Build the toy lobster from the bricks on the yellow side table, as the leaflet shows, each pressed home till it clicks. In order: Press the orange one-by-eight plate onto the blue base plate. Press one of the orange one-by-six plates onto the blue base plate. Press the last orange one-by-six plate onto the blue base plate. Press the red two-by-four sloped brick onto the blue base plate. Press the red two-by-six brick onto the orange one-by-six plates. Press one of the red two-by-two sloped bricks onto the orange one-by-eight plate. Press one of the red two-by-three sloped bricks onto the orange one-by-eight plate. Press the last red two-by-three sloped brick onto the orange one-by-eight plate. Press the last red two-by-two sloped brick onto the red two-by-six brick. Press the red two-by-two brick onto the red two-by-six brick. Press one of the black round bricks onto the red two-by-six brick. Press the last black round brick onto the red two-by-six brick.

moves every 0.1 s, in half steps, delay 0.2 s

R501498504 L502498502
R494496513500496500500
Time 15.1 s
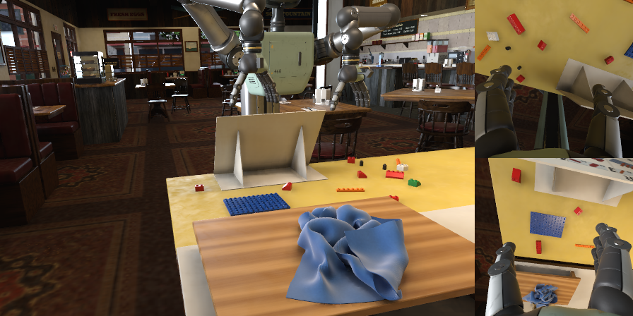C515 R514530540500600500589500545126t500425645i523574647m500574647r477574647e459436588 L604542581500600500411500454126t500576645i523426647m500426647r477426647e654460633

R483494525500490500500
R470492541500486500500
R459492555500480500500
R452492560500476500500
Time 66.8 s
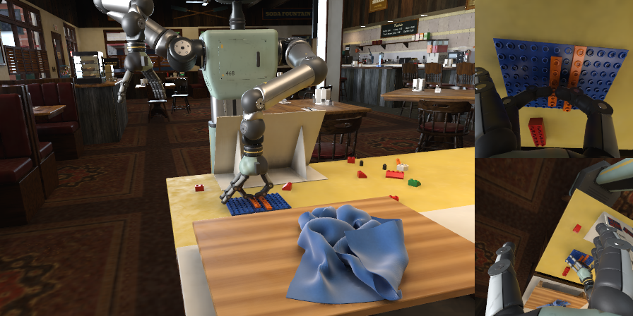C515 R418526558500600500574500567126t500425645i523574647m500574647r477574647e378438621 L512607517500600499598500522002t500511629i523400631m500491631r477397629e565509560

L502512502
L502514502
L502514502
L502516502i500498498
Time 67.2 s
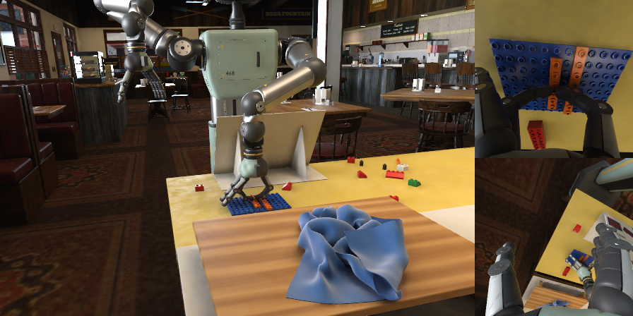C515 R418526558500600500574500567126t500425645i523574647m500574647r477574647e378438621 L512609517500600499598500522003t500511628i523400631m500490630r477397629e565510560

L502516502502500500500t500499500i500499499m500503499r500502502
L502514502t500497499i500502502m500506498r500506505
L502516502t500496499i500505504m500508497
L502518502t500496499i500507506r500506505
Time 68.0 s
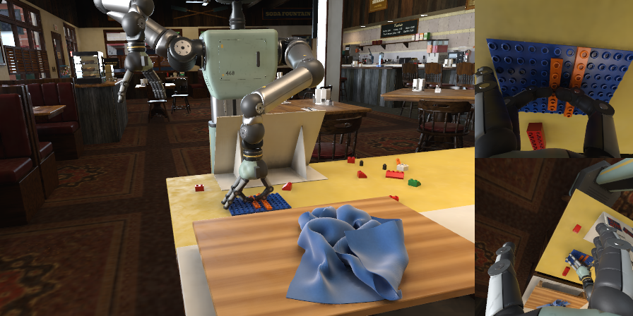C515 R418526559500600500574500567126t500425645i523574647m500574647r477574647e378438620 L512610517501600500597500522003t500511627i523408638m500491629r477405635e563511560

Li500502502r500506504
Lr500507504
hold
hold
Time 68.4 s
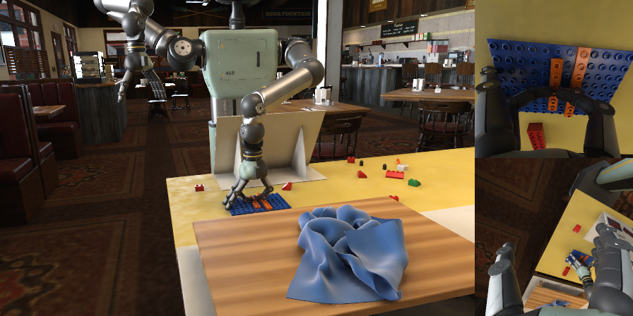C515 R418526558500600500574500567126t500425645i523574647m500574647r477574647e378438620 L512610517500600500597500522003t500512627i523408638m500491629r477409638e563511560

L504520503
L504524503
hold
L504526503
hold
L504528503
hold
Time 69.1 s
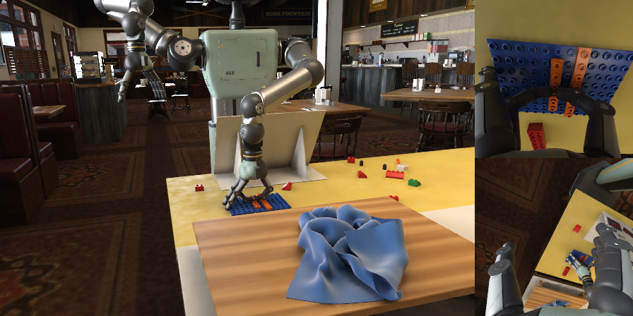C515 R418526559500600500574500567126t500425645i523574647m500574647r477574647e378438620 L511610517501600499597500522003t500512627i523408638m500491628r477409638e563511560

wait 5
L506518503t500497500i500502501m500503499r500503502
L506508503t500500499i500500501m500501500r500500501
L506502503t500501500m500499500
L504494503r500501500
L504484503t500502500m500498500r500499499
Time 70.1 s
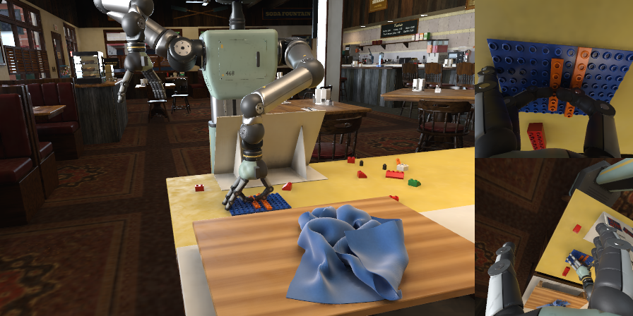C515 R418526558500600500574500567126t500425645i523574647m500574647r477574647e378438620 L511610517500600500598500522003t500512627i523407638m500491629r477408638e564511560

L504478503i500501500r500501500
Lt500502501i500495497m500497501r500496498
L502494502i500491494m500497501r500494495
Lt500501502i500491493r500492494
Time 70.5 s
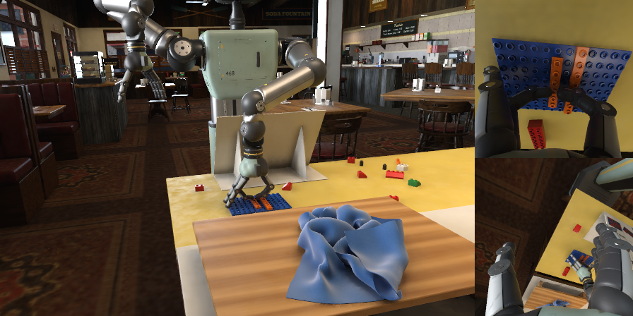C515 R418526558500600500574500567126t500425645i523574647m500574647r477574647e378438621 L512607517500600500598500522006t500514627i523412640m500490629r477408638e565510560

Li500495496m500498501r500493494
L502496502t500502501i500492494m500497501r500494495
L503478505t500505501m500494501e501480496
L509460506t500509501i500494495m500491501e512458492
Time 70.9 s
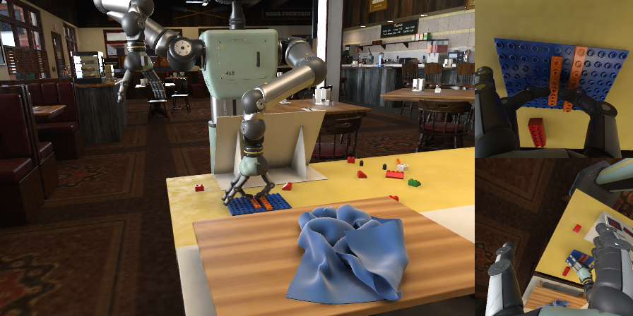C515 R418526558500600500574500567126t500425645i523574647m500574647r477574647e378438621 L512607517500600500598500522010t500515628i523404635m500487630r477400632e565509560

L536460515500502500500e540444495
L567470525500506500500e565440500
L588480531500508500500t500503500
L597486534500508500500e590472517
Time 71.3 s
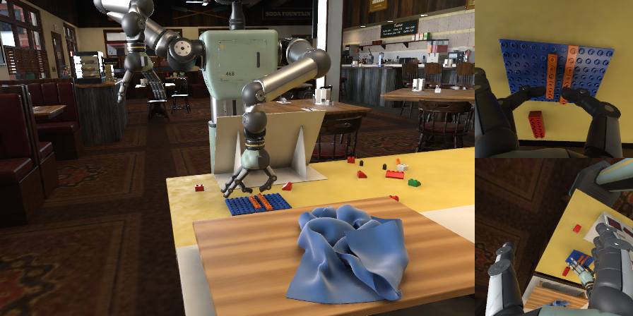C515 R418526558500600500574500567126t500425645i523574647m500574647r477574647e378438621 L517600519500600500598500521025t500522629i523397629m500479631r477398630e574498559

L597488534502508500500
L597490534502508500500
L596492532500508500500
L596490532500508500500
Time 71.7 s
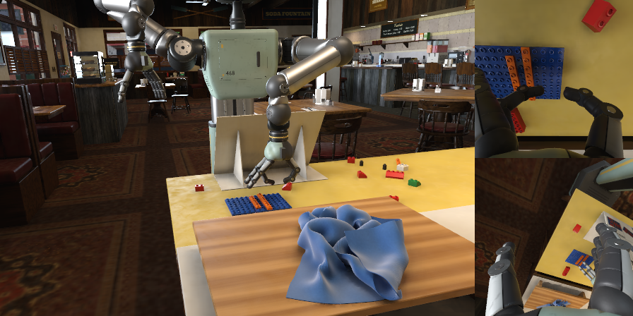C515 R418526558500600500574500567126t500425645i523574647m500574647r477574647e378438621 L538597525500600500599500515028t500524629i523397629m500478631r477398629e595493564

Re501500496 L593490534500508500500e574482542
L593490534500508500500
L595490534500508500500
L595492534500508500500
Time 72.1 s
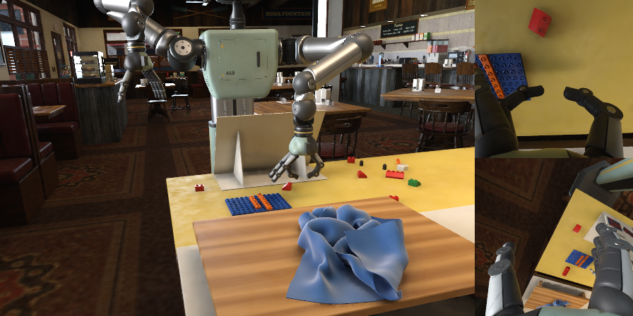C515 R418526558500600500574500567126t500425645i523574647m500574647r477574647e378438621 L558595532500600499600500509028t500524629i523397629m500478631r477398629e613490574

L595494538502508500500
L590498541502508498500
L589498547500508498500
L586498551500508500500
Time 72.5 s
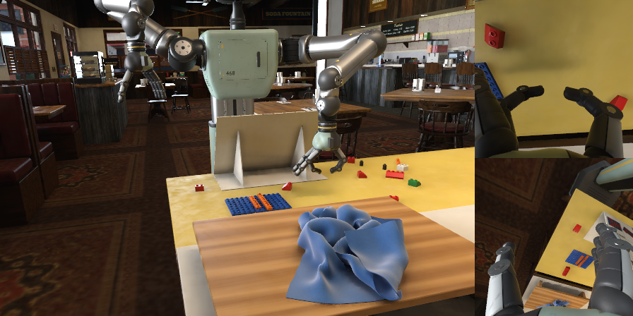C515 R418526558500600500574500567126t500425645i523574647m500574647r477574647e378438621 L579594540500600500600500502028t500524629i523397629m500478631r477398629e627488587

L586498553500508500500
L584500552500508500500
L584500552500508500500
L585500555500508500500
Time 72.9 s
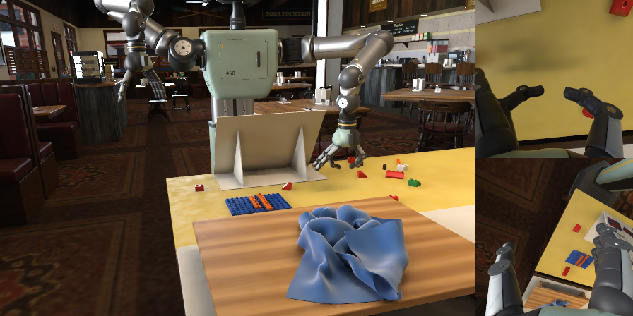C515 R418526558500600500574500567126t500425645i523574647m500574647r477574647e378438621 L597594550500600499600500496028t500524629i523397629m500478631r477398629e639488604

L583498554500508498500e528498577
L585498557500508498500
L583498554500508500500
L585498555500508500500
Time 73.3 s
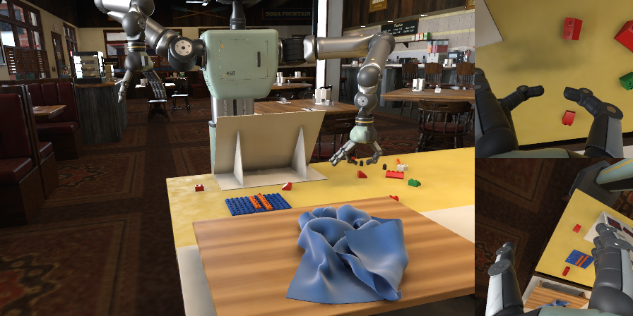C515 R418526558500600500574500567126t500425645i523574647m500574647r477574647e378438621 L616594561500600499599500490028t500524629i523397629m500478631r477398629e646488622

L585498555500508500500
L582500554500508498500e506504568
L573502565500508498500
L564506573500508500500
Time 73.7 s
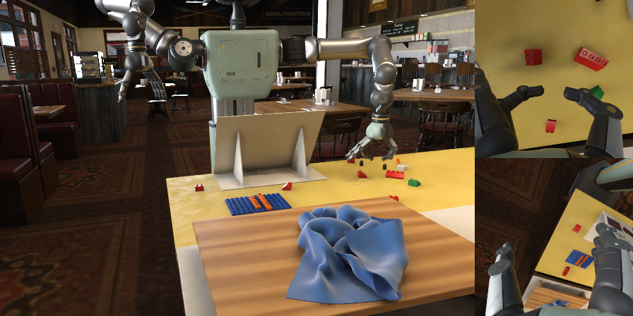C515 R418526558500600500574500567126t500425645i523574647m500574647r477574647e378438621 L635594573499600499599501484028t500524629i523397629m500478631r477398629e649490640

L560510582500508500500
L558508584500508498500
L556508582500508498500
L556508580500508500500
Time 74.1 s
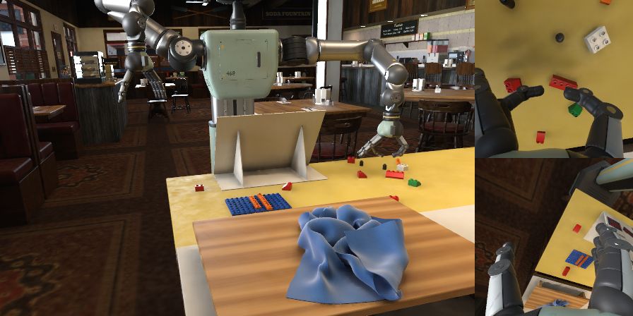C515 R418526558500600500574500567126t500425645i523574647m500574647r477574647e378438620 L649595589499600499597501477028t500524629i523397629m500478631r477398629e648494658

L558510582500508500500
L556510582500508498500
L554510581500508498500
L550512579500508500500
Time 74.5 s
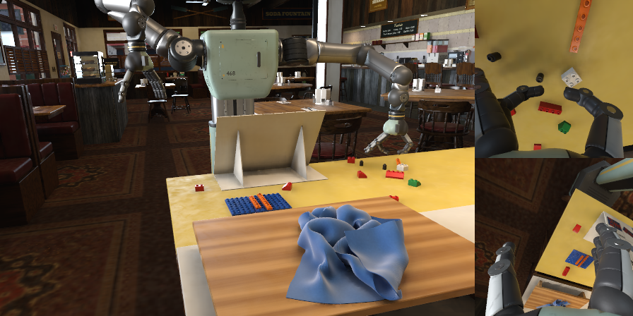C515 R418526558500600500574500567126t500425645i523574647m500574647r477574647e378438620 L662598607499600499596501471028t500524629i523397629m500478631r477398629e644497673

L539520562500506500500
L527526542
L512532521500502498500
L503530507
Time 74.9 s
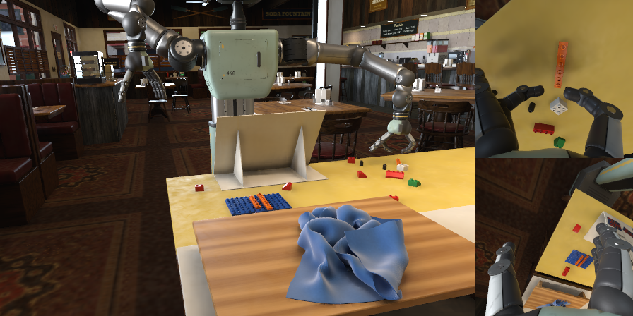C515 R418526558500600500574500567126t500425645i523574647m500574647r477574647e378438620 L672602621499600499594501466028t500524629i523397629m500478631r477398629e641498680

L498518500
hold
hold
hold
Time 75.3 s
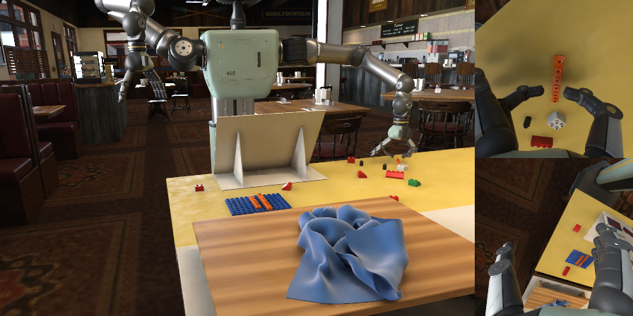C515 R419526558500600500574500567126t500425645i523574647m500574647r477574647e378438620 L673607623500600499594500466028t500524629i523397629m500478631r477398629e642498678

hold
hold
L496498499
hold
hold
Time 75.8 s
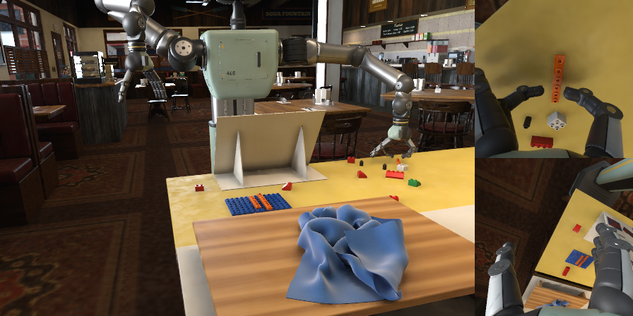C515 R418526558500600500574500567126t500425645i523574647m500574647r477574647e378438620 L673607623500600499594500466028t500524629i523397629m500478631r477398629e642498678

hold
L502502500
L504508501
L506510501500498500500
L506512501502498500500
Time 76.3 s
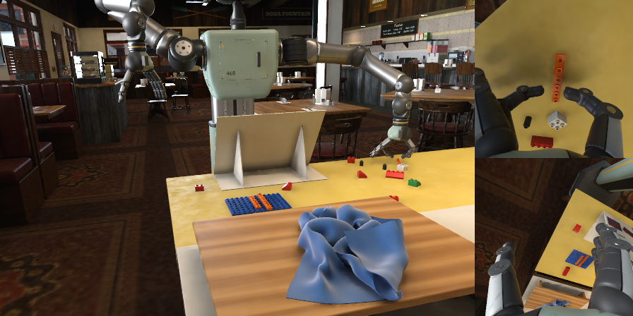C515 R418526558500600500574500567126t500425645i523574647m500574647r477574647e378438620 L673608623500600499594500466028t500524629i523397629m500478631r477398629e643497677

L504516501
L500518500
L500512502
L500506500e503492493
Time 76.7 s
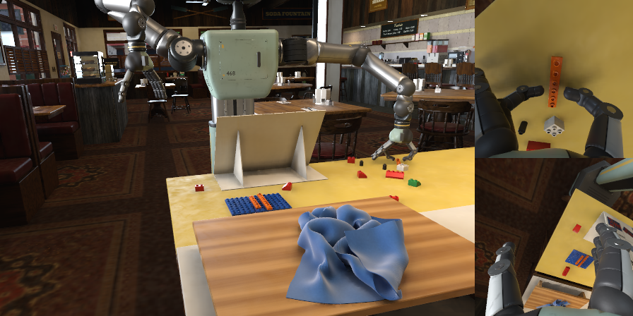C515 R418526558500600500574500567126t500425645i523574647m500574647r477574647e378438620 L675611623499600500594501466028t500524629i523397629m500478631r477398629e644497674

hold
hold
hold
hold
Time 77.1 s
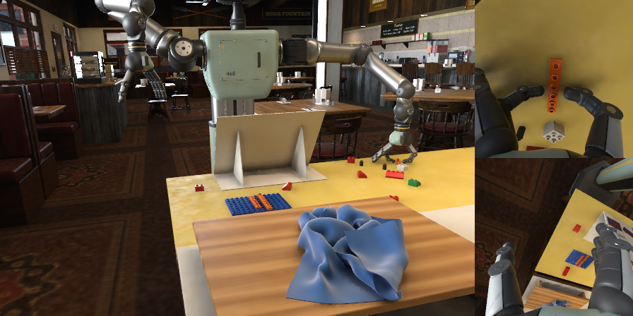C515 R418526558500600500574500567126t500425645i523574647m500574647r477574647e378438620 L675613622500600500594501466028t500524629i523397629m500478631r477398629e644496673

Lt500497500m500502500
Lt500494500m500505500
hold
Lm500505500
Lt500497500m500505500
Lm500505500
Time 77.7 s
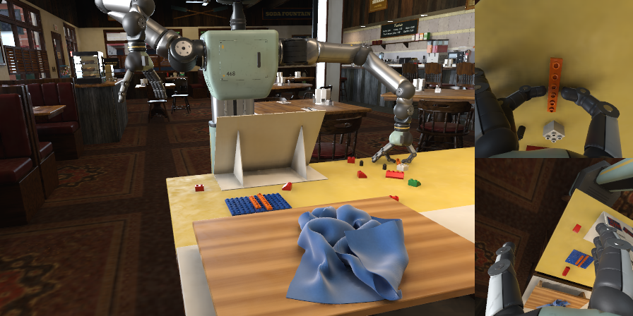C515 R418526558500600500574500567126t500425645i523574647m500574647r477574647e378438620 L675613622500600500594500466018t500519629i523397629m500482631r477398629e644496673

Lt500497500m500505500
L498498502t500497500m500505500
Lt500499500m500501500
Lt500500499i500501501m500503498
Lt500498497i500504503m500505496r500505504
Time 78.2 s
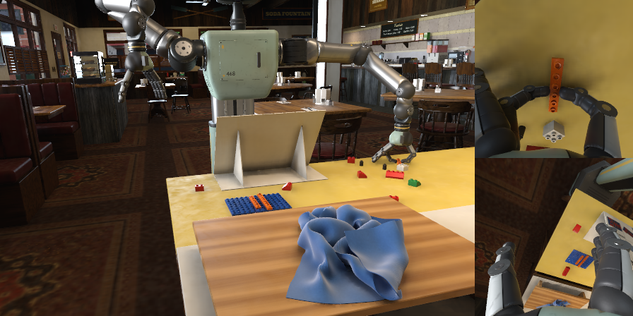C515 R418526558500600500574500567126t500425645i523574647m500574647r477574647e378438620 L675613622500600500594500466012t500517629i523397629m500487631r477398629e644496673

Lt500496497i500506505m500508495r500506505
Li500506505r500506505
Lt500497499i500506505m500504499r500506505
L500496502i500506505r500506505
L500492502i500506505r500506505
L500488502t500496499i500504503m500505498r500507505
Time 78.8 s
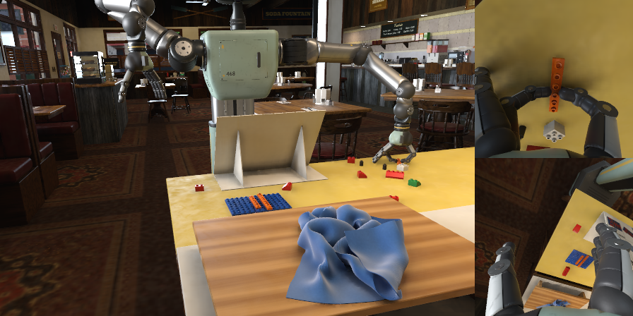C515 R418526558500600500574500567126t500425645i523574647m500574647r477574647e378438620 L675612623499600500594501466010t500517628i523403634m500489630r477403634e644496673

L498484502m500507497r500505503
L498482502t500495498i500502501
L498482500i500501501m500508496r500504503
L498484500t500494497i500501500m500508496r500507504
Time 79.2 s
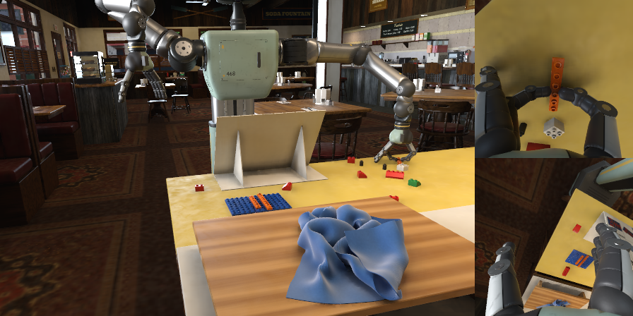C515 R419526558500600500574500567126t500425645i523574647m500574647r477574647e378438620 L675610623499600500594501466009t500516629i523409639m500489630r477410639e644496675

L500486500
L500486502i500499499r500502501
L498488502r500502501
L498490502r500503501
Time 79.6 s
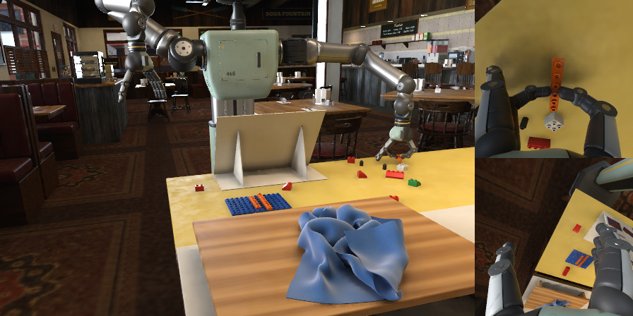C515 R418526558500600500574500567126t500425645i523574647m500574647r477574647e378438620 L675607622500600500594500466009t500516629i523414642m500489631r477417643e643496676

L500492502
L500494502
Lr500503501
L498498502
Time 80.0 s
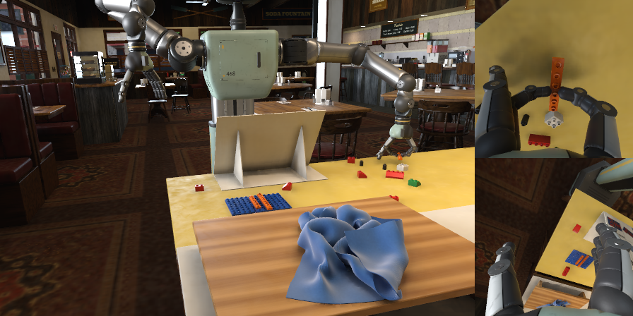C515 R418526558500600500574500567126t500425645i523574647m500574647r477574647e378438620 L675605623500600500594500466009t500516629i523415643m500489631r477420644e643496677

hold
L498494502
L496478499
L490460490
L470462464500496500500
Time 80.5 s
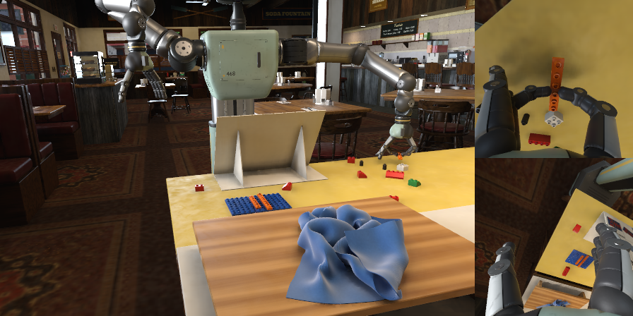C515 R419526558500600500574500567126t500425645i523574647m500574647r477574647e378438620 L675603622500600500594501466009t500516629i523415643m500489631r477422645e643496677

L451474434500494500500
L442484420500492500500
L438486417500492500500
L438488419500492500500
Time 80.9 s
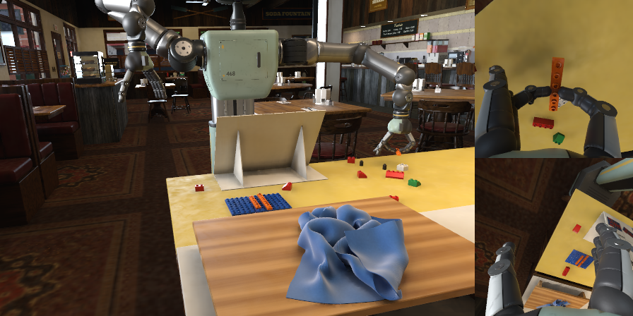C515 R418526558500600500574500567126t500425645i523574647m500574647r477574647e378438620 L666597610500600500595500470009t500516629i523415643m500489631r477422645e644495673

L439488422500492500500
L439490424500492500500
L437492423500492500500
L434490419498492502500e511488419
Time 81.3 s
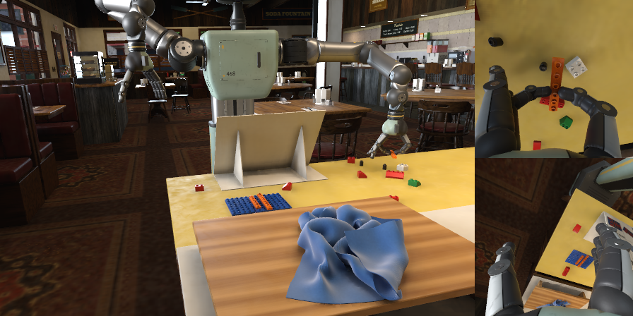C515 R418526558500600500574500567126t500425645i523574647m500574647r477574647e378438620 L653595593500600500597500476009t500516629i523415643m500489631r477422645e648494659

L433488420498492502500
L428490426500492500500
Re502502498 L420496436500492500500e495490416
L415496443498494500500
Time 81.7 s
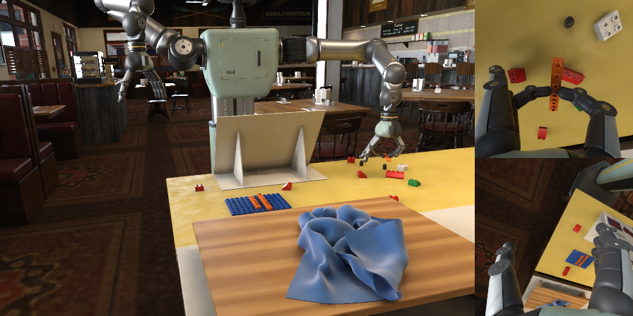C515 R418526558500600500574500567126t500425645i523574647m500574647r477574647e378437620 L638594575500600500598500482009t500516629i523415643m500489631r477422645e649492641

L412494447498494500500
L411498451500492502500
L412500449500492502500
L410500447500492500500e472498409
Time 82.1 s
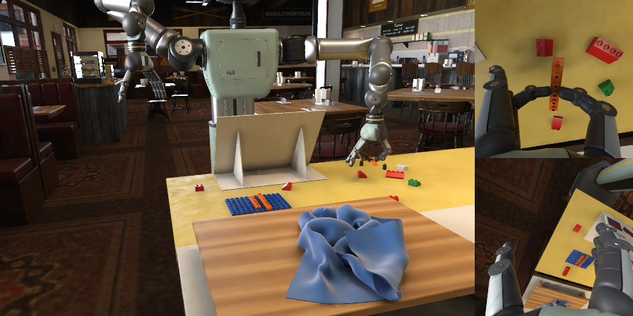C515 R418526558500600500574500567126t500425645i523574647m500574647r477574647e378437620 L619593563500600500599500488009t500516629i523415643m500489631r477422645e646491624

L408500446500492500500
L410498447500492500500
L410500449500492500500
L410500449498492502500e451504416
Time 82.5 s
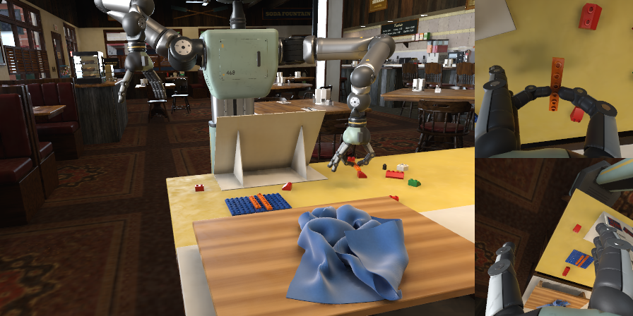C515 R418526558500600500574500567126t500425645i523574647m500574647r477574647e378438620 L599594551500600500600500494009t500516629i523415643m500489631r477422645e639491604

L410498449498492502500
L412496449500492500500
L411500453500492500500
L409504463498494500500
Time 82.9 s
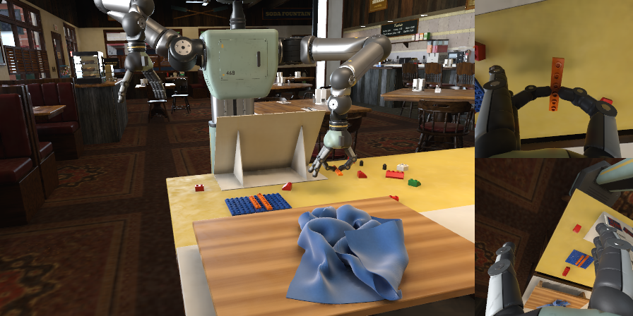C515 R418526558500600500574500567126t500425645i523574647m500574647r477574647e378438620 L579594540500600500600500500009t500516629i523415643m500489631r477422645e627493587

L406506470498492500500e430510438
L404506472500492500500
L399506473500492502500
L397508475498492502500
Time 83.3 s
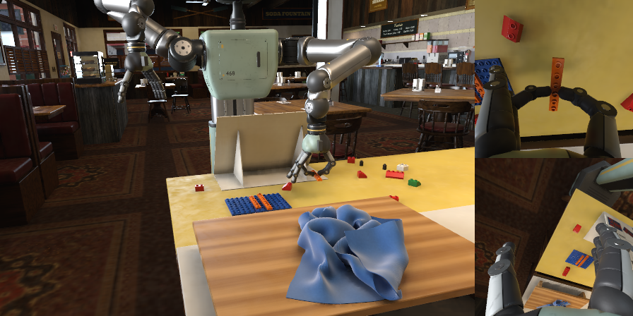C515 R418526558500600500574500567126t500425645i523574647m500574647r477574647e378438621 L559595532501600500600499506009t500516629i523415643m500489631r477422645e612495573

L398510477498492500500
L399508475500492500500e404508458
L401508475500492502500e399490461
L403508474498494502500
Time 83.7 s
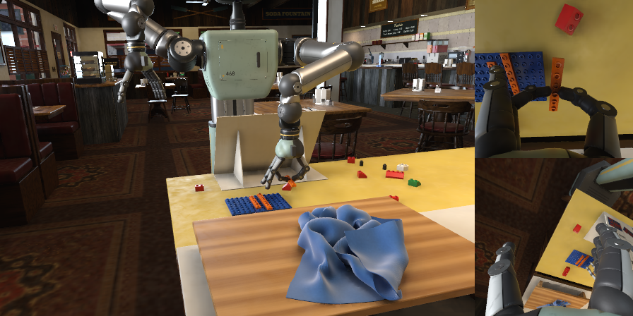C515 R418526558500600500574500567126t500425645i523574647m500574647r477574647e378438621 L536597526500600500599500513009t500516629i523415643m500489631r477422645e592498563

L407506475498494500500
L405506474500492500500
L407510473498492500500
L423516476498494502500
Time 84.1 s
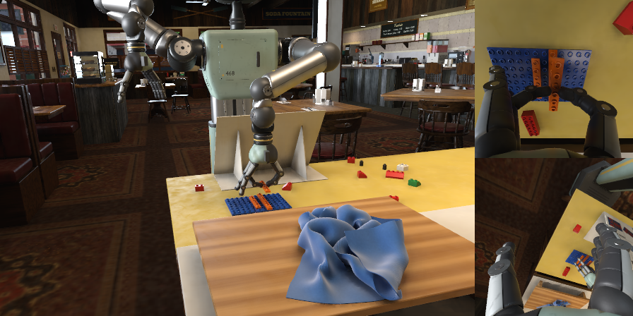C515 R418526558500600500574500567126t500425645i523574647m500574647r477574647e378438621 L515599520500600500598500518009t500516629i523415643m500489631r477422645e570499558

L442520483498496502500
L473526491
L494528499
L504518503
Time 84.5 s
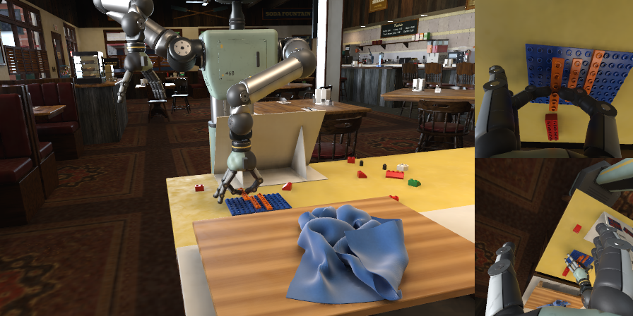C515 R418526558500600500574500567126t500425645i523574647m500574647r477574647e378438621 L502604515500600499598500522009t500516629i523415643m500489631r477422645e554504559

L504506501
L502500500500498500500
hold
hold
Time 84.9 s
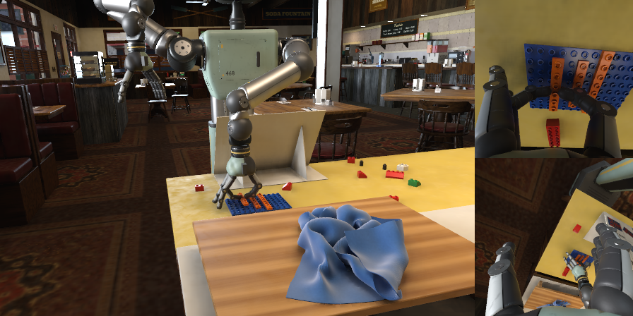C515 R418526558500600500574500567126t500425645i523574647m500574647r477574647e378438621 L502607515500600499598500522009t500516629i523415643m500489631r477422645e553506559

hold
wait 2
L503498505
Le496492499
L504498503
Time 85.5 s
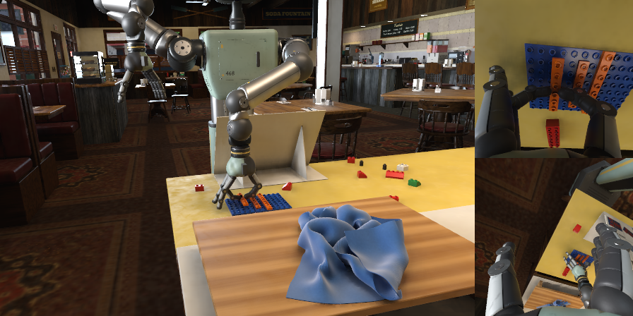C515 R418526558500600500574500567126t500425645i523574647m500574647r477574647e378438621 L502607515500600499597500522009t500516629i523415643m500489631r477422645e554506559

hold
hold
hold
L506500501
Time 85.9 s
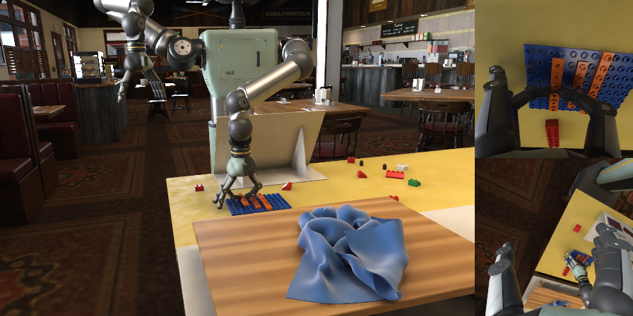C515 R418526558500600500574500567126t500425645i523574647m500574647r477574647e378437620 L502607516500600499597500522009t500516629i523415643m500489631r477422645e554505559

L510502502500502500500
L510506500
L508506499500502500500
hold
hold
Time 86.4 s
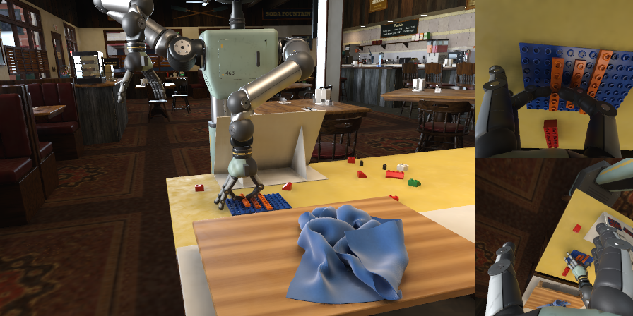C515 R418526558500600500574500567126t500425645i523574647m500574647r477574647e378437620 L504608515500600499598500521009t500516629i523415643m500489631r477422645e554505559

L502498502
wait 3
L500500500
L500502500
hold
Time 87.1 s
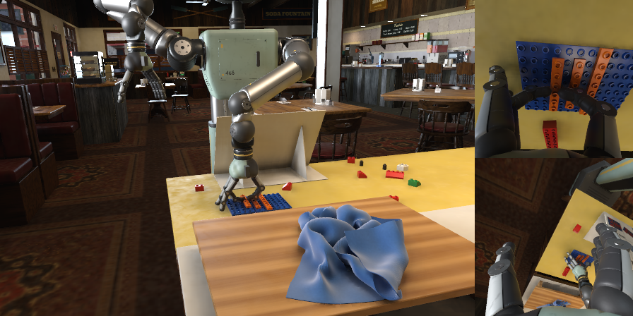C515 R418526558500600500574500567126t500425645i523574647m500574647r477574647e378437620 L504608515500600499598500521009t500516629i523415643m500489631r477422645e554505559

L502500502
L502500502
L502502502
hold
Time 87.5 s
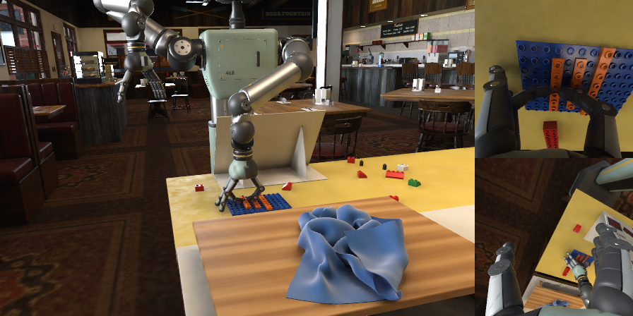C515 R418526558500600500574500567126t500425645i523574647m500574647r477574647e378437620 L504609515500600500598500521009t500516629i523415643m500489631r477422645e554506559

L502500502
hold
L504502503
hold
L502498502
hold
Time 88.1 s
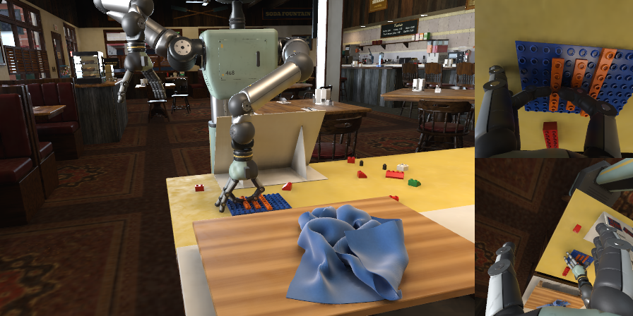C515 R418526558500600500574500567126t500425645i523574647m500574647r477574647e378437620 L504610515500600499598500521009t500516629i523415643m500489631r477422645e554506559

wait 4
Lt500495497m500508496
Lt500498499i500498499m500504499
Lt500501500i500499500m500500501
Lm500499500
hold
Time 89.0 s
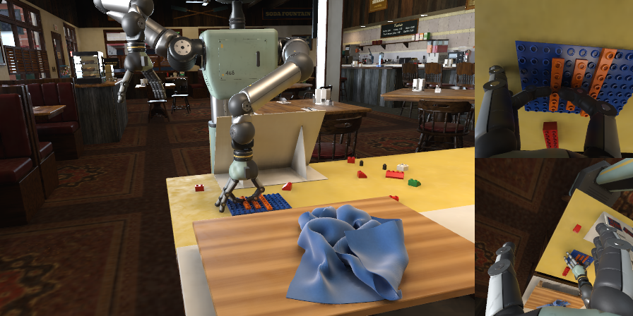C515 R418526558500600500574500567126t500425645i523574647m500574647r477574647e378437620 L504609515500600499598500521009t500516629i523415643m500489631r477422645e554506559

Lt500502500i500501500m500498500
Lt500503500i500498499m500496500r500497499
Lt500505500i500496497m500493500r500494497
Lt500503500i500489492r500484491
Li500492495r500484490
